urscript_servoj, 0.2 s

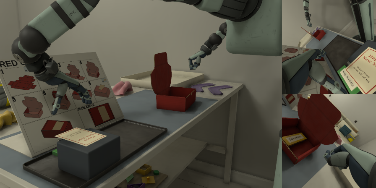R joints 123 56 20 99 6 -14 -73, 507 -294 924, -7 16 -98, 85 53 3, 0, tips 29 55 86, 17 35 53, 4 34 54, -8 32 49. L joints 112 58 -15 57 -52 -72 -87, 366 508 911, -16 -4 -99, -19 98 -1, 81, tips 13 24 95, 18 -102 96, 3 -103 96, -11 -105 92. Torso joints 785. Base. Camera -275 858 1123, 70 -68 -23, -70 -72 1
servoj([2.1507, 0.9752, 0.3447, 1.7251, 0.0972, -0.2473, -1.2666]) # right
rq_move(255) # right
set_thumb([0.029, 0.055, 0.086]) # right
set_index([0.017, 0.035, 0.053]) # right
set_middle([0.004, 0.034, 0.054]) # right
set_ring([-0.008, 0.032, 0.049]) # right
servoj([1.9574, 1.0158, -0.2573, 0.9902, -0.9157, -1.2525, -1.5182]) # left
rq_move(0) # left
set_thumb([0.013, 0.024, 0.095]) # left
set_index([0.018, -0.102, 0.096]) # left
set_middle([0.003, -0.103, 0.096]) # left
set_ring([-0.011, -0.105, 0.092]) # left
set_torso([0.785])
set_base([0.000, 0.000, 0.0000])

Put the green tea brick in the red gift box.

servoj([2.1489, 0.9744, 0.3452, 1.7232, 0.0965, -0.2479, -1.2664]) # right
set_index([0.017, 0.035, 0.054]) # right
servoj([1.9140, 1.0430, -0.1781, 0.9320, -0.8825, -1.3108, -1.5307]) # left
set_thumb([0.013, 0.026, 0.094]) # left
set_index([0.018, -0.104, 0.095]) # left
set_middle([0.003, -0.105, 0.096]) # left
set_ring([-0.011, -0.106, 0.092]) # left
set_base([0.000, 0.000, 0.0004])
